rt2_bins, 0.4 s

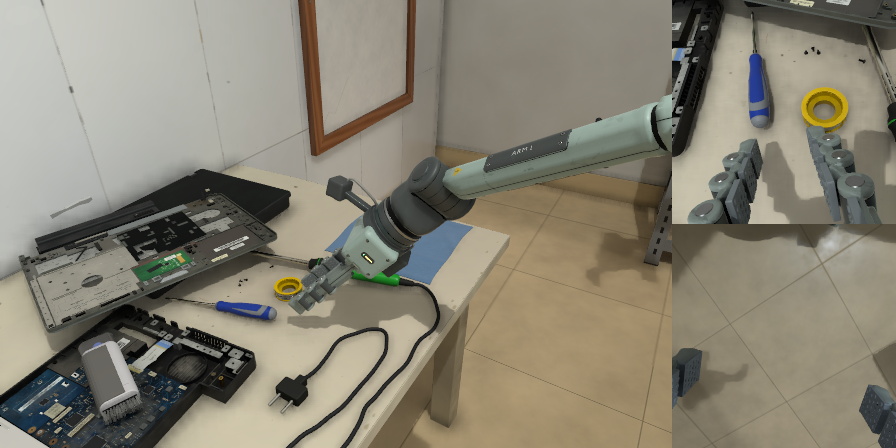R 548 90 189, 0 0 -100, 0 100 0, 116. L 383 875 47, 31 63 -71, 90 -44 0, 39. Camera -154 906 465, 85 -12 -50, -17 -98 -5

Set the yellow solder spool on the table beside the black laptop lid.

0 128 128 128 128 128 128 0 160 137 128 129 128 124 126
